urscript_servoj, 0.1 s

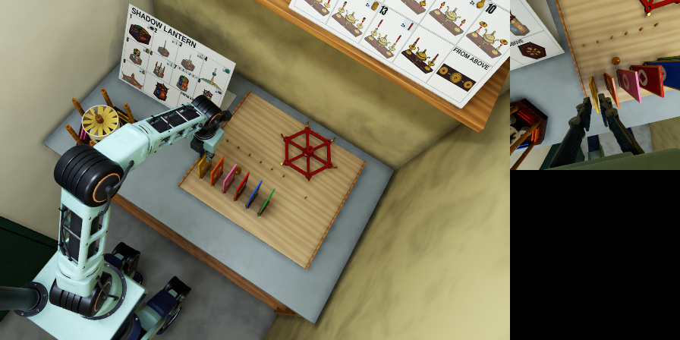R joints -13 29 -19 97 11 56 -10, 531 -8 180, -1 0 -100, 0 -100 0, 19. Torso joints 376. Base. Camera 156 -275 1321, 34 9 -93, 53 -84 12
servoj([-0.2287, 0.5040, -0.3233, 1.7000, 0.1863, 0.9765, -0.1672])
rq_move(220)
set_torso([0.376])
set_base([0.000, 0.000, 0.0000])

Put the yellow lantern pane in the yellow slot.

servoj([-0.2239, 0.5424, -0.3141, 1.7166, 0.2020, 0.9227, -0.1635])
